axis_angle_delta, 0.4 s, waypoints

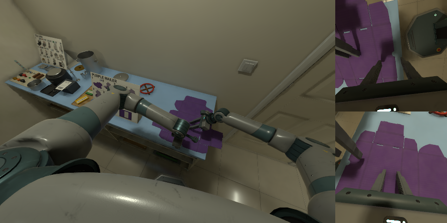R 563 -69 20, 8 56 -83, 99 -14 0, 38. L 414 0 35, 12 -2 -99, -98 15 -13, 70. Base. Head 12 54. Camera 128 15 764, 57 12 -81, 21 -98 0

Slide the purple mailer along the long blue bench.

right position: -4.0 -1.4 -1.0; rotation: -0.87 0.40 0.29 1.3; gripper: 3.9
left position: -3.3 -1.1 0.1; rotation: -0.13 -0.99 -0.07 9.2
base: 0.0 0.0 0.0
head: -0.1 -0.1
